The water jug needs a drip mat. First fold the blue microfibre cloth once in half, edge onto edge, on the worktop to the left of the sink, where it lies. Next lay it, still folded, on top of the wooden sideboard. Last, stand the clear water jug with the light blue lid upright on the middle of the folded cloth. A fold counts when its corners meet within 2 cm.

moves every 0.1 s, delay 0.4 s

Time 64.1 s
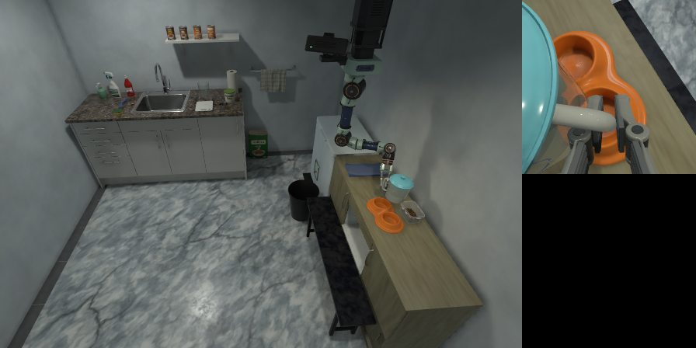C540 R689802589479574436407505536010e635761665

B501426500
B501427500
R501498500 B501426500
B501429500
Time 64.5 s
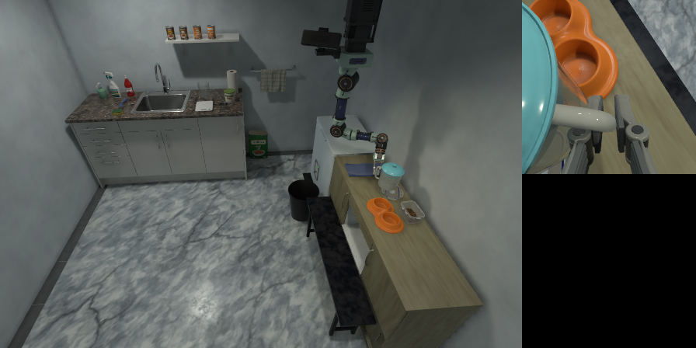C540 R687802620479574436407505536010e632761695

B500433500
B500438500
B501444500
B501448499
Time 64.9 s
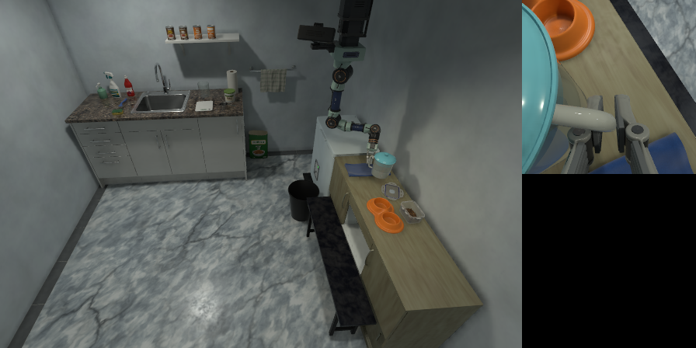C540 R685802650479574436407505536010e631761725

B501456500
B500462500
B500472500
B500479500
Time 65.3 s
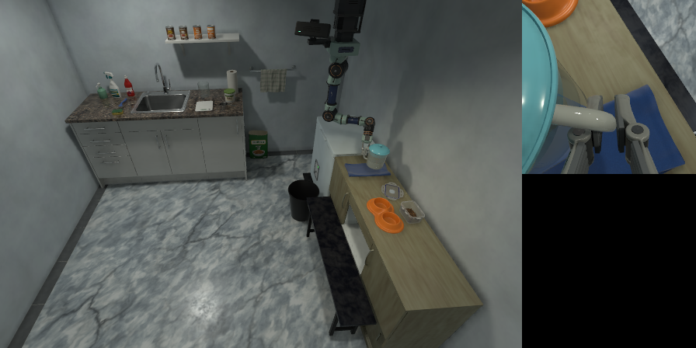C540 R683802674479574436407505536010e629761749

B500487500
hold
hold
hold
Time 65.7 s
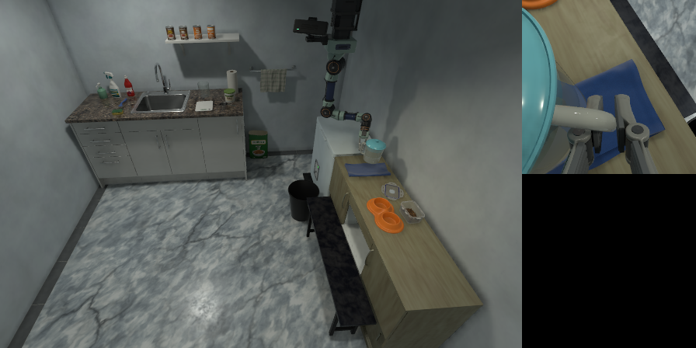C540 R683802687479573435407505536010e628761762

hold
hold
R501506500
R501515500
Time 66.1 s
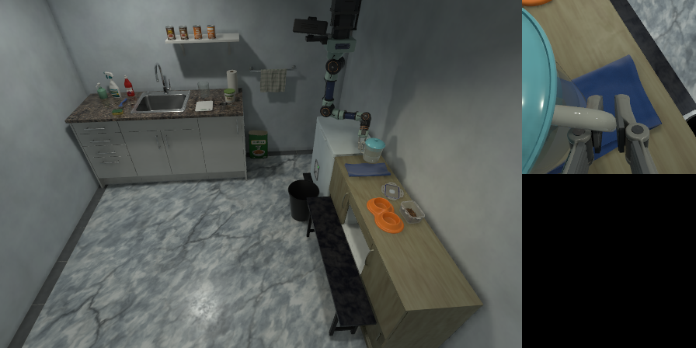C540 R683802687479573435407505536010e628761763

R500522500
R501524500
R501527500
R501527501
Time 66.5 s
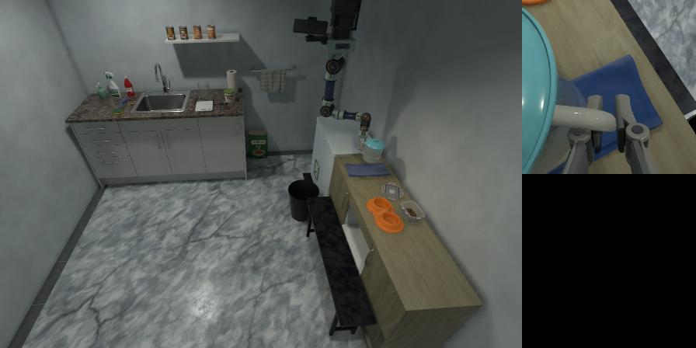C540 R683806687479573435407505536010e628761763

R501525501
R501521501
R501518500
R500514500
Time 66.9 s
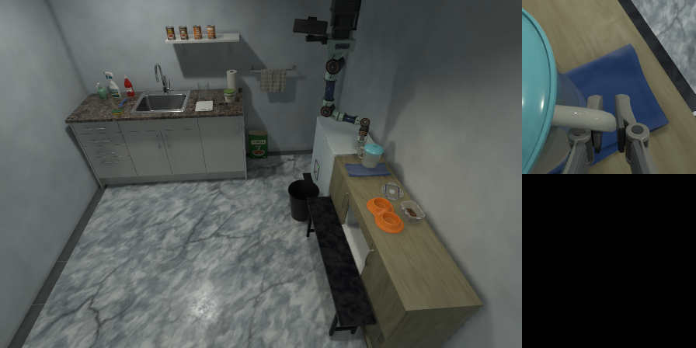C540 R683817687479573435407505536010e630761762

R501510500
R501506500
hold
hold
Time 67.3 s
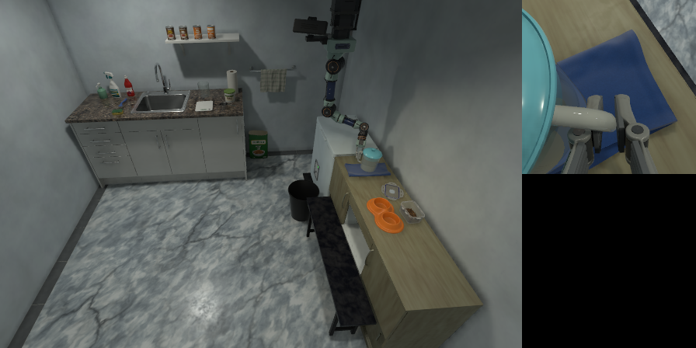C540 R683826687479573435407505536010e631761761

hold
hold
R501500500501500501515
hold
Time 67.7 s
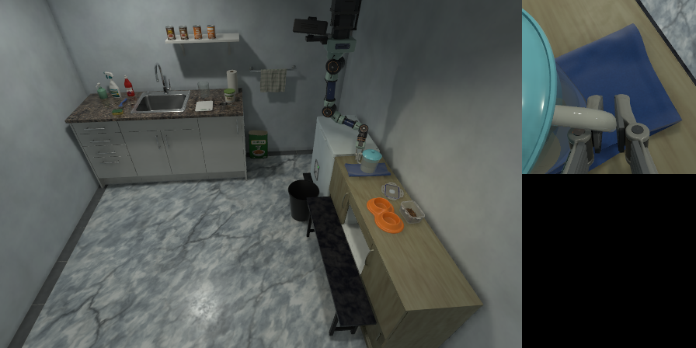C540 R683828687480573435407506536010e632761761

R500500500
hold
hold
hold
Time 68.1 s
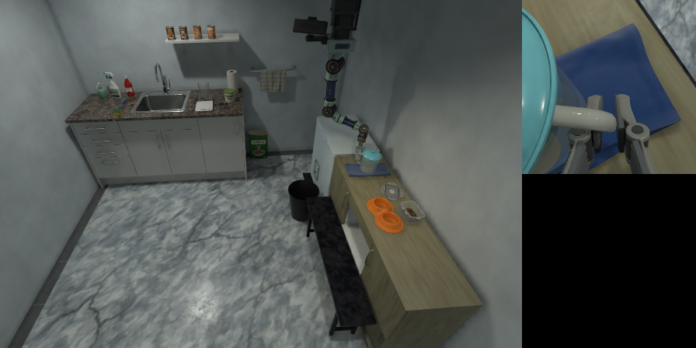C540 R683827687478574436407504536017e633761760

hold
hold
R502494505
R504488511
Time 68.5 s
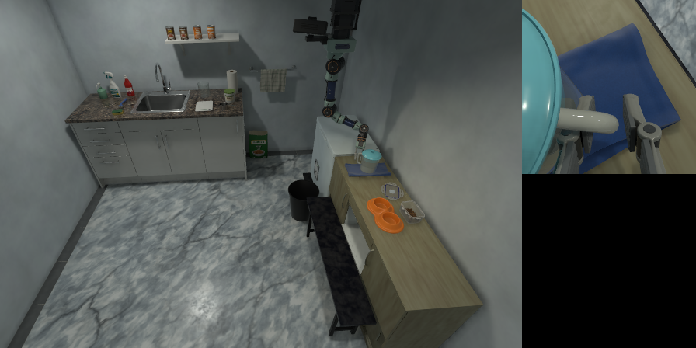C540 R683828687479574436407505536025e632761761

R505482517
R506477519
R506472522
R507468522
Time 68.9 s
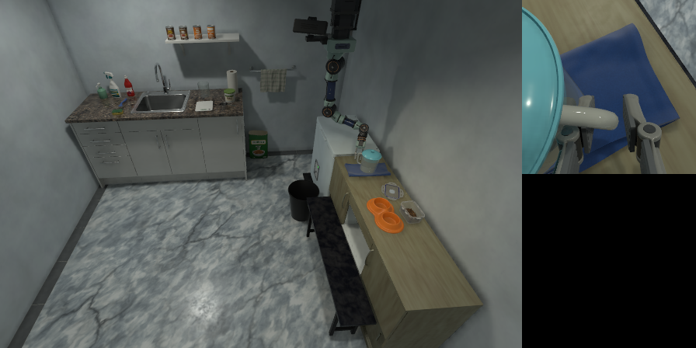C540 R684825690479574436407505536025e631761761

R506467520
R506468518
R504472514
R504477511
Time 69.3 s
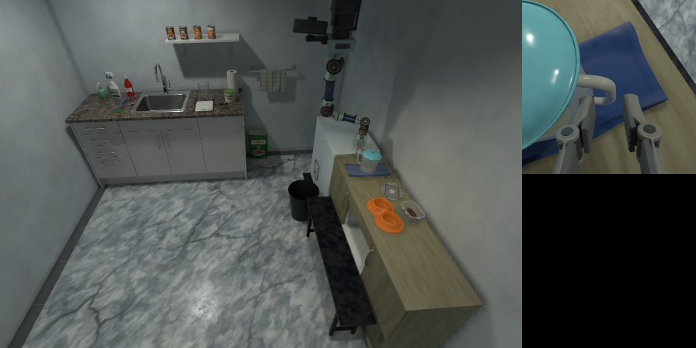C540 R687812699480574436407505536025e627761763

R502488506
R501496502
hold
hold
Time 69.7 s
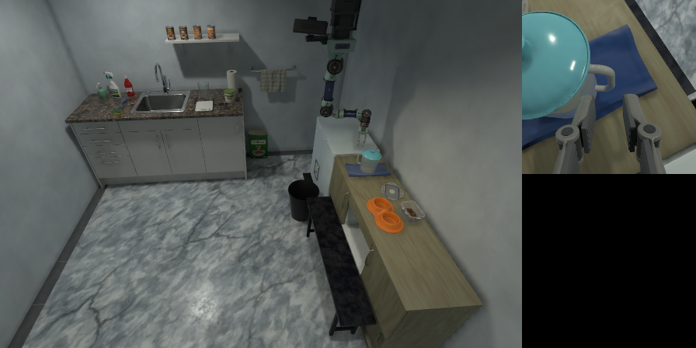C540 R688802705479574436407505536025e627761763

hold
hold
hold
hold
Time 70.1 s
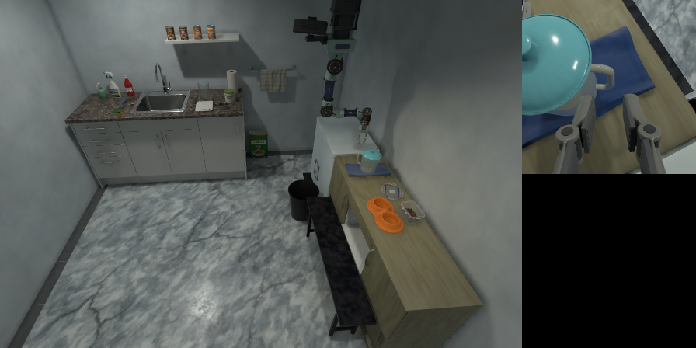C540 R689801705479574436407505536025e627761763

hold
hold
hold
hold
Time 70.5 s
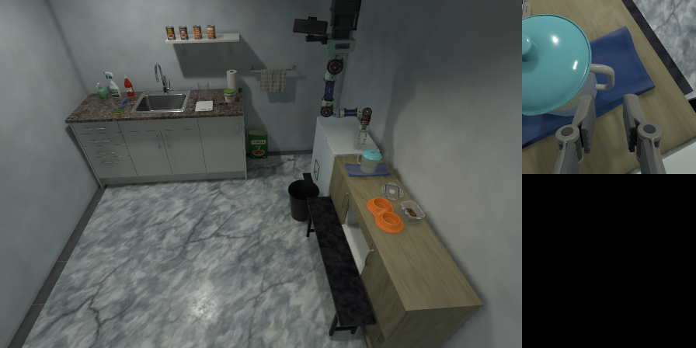C540 R689801705479574436407505536025e627761763

hold
hold
hold
hold
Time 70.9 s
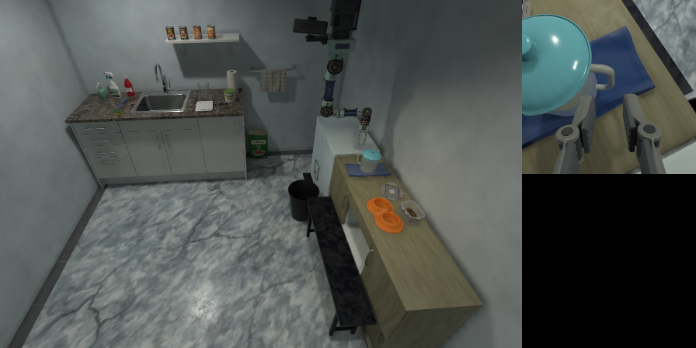C540 R689801705479574436407505536025e627761763

done
